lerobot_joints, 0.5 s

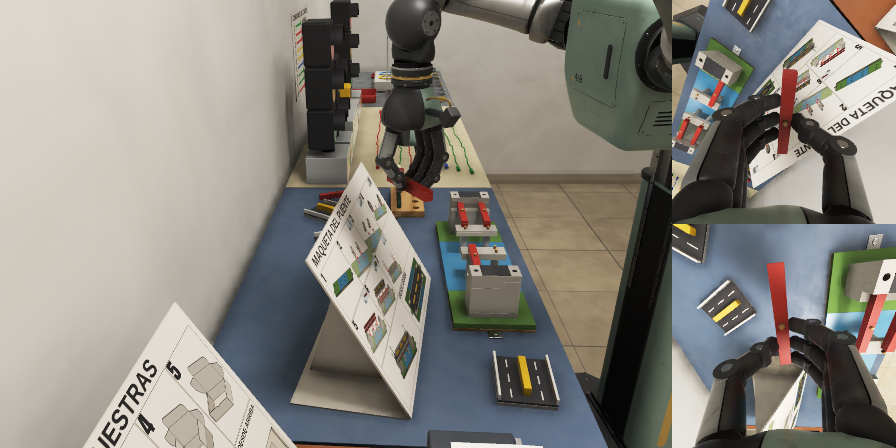R joints 108 32 -113 115 -72 5 -2, 481 -139 173, 5 -1 -100, -99 11 -5, 9, tips 0 -14 144, 23 13 147, 0 13 146, -23 13 146. L joints 134 40 -127 103 -77 30 -8, 525 265 324, 0 0 -100, 90 44 0, 9, tips 0 15 144, 23 -11 146, 0 -11 146, -23 -11 146. Torso joints 719. Base. Camera 651 1081 636, -1 -90 -43, -100 3 -3
{"right_j1.pos": 107.5, "right_j2.pos": 31.6, "right_j3.pos": -112.5, "right_j4.pos": 114.6, "right_j5.pos": -71.9, "right_j6.pos": 4.9, "right_j7.pos": -2.2, "right_grip.pos": 7, "right_thumb_x.pos": 0.0, "right_thumb_y.pos": -13.7, "right_thumb_z.pos": 144.4, "right_index_x.pos": 23.0, "right_index_y.pos": 12.5, "right_index_z.pos": 146.6, "right_middle_x.pos": 0.0, "right_middle_y.pos": 12.7, "right_middle_z.pos": 146.5, "right_ring_x.pos": -23.0, "right_ring_y.pos": 12.9, "right_ring_z.pos": 146.1, "left_j1.pos": 133.8, "left_j2.pos": 39.7, "left_j3.pos": -126.7, "left_j4.pos": 103.4, "left_j5.pos": -76.7, "left_j6.pos": 29.9, "left_j7.pos": -7.6, "left_grip.pos": 7, "left_thumb_x.pos": 0.0, "left_thumb_y.pos": 15.3, "left_thumb_z.pos": 144.4, "left_index_x.pos": 23.0, "left_index_y.pos": -11.1, "left_index_z.pos": 146.1, "left_middle_x.pos": 0.0, "left_middle_y.pos": -11.1, "left_middle_z.pos": 146.1, "left_ring_x.pos": -23.0, "left_ring_y.pos": -11.1, "left_ring_z.pos": 146.1, "t1.pos": 718.9, "forward.pos": 0.0, "left.pos": 0.0, "turn_left.pos": 0.0}

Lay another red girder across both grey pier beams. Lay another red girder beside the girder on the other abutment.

{"right_j1.pos": 107.4, "right_j2.pos": 31.5, "right_j3.pos": -112.6, "right_j4.pos": 114.6, "right_j5.pos": -71.9, "right_j6.pos": 4.8, "right_j7.pos": -2.3, "right_grip.pos": 0, "right_thumb_x.pos": 0.0, "right_thumb_y.pos": 0.5, "right_thumb_z.pos": 138.3, "right_index_x.pos": 23.0, "right_index_y.pos": 3.1, "right_index_z.pos": 143.1, "right_middle_x.pos": 0.0, "right_middle_y.pos": 2.9, "right_middle_z.pos": 142.6, "right_ring_x.pos": -23.0, "right_ring_y.pos": 4.3, "right_ring_z.pos": 142.5, "left_j1.pos": 133.7, "left_j2.pos": 42.2, "left_j3.pos": -122.8, "left_j4.pos": 121.2, "left_j5.pos": -72.8, "left_j6.pos": 25.6, "left_j7.pos": -0.5, "left_grip.pos": 0, "left_thumb_x.pos": 0.0, "left_thumb_y.pos": -0.1, "left_thumb_z.pos": 138.1, "left_index_x.pos": 23.0, "left_index_y.pos": -2.5, "left_index_z.pos": 142.4, "left_middle_x.pos": 0.0, "left_middle_y.pos": -2.5, "left_middle_z.pos": 142.4, "left_ring_x.pos": -23.0, "left_ring_y.pos": -2.5, "left_ring_z.pos": 142.4, "t1.pos": 719.6, "forward.pos": -0.1, "left.pos": 0.0, "turn_left.pos": 0.0}
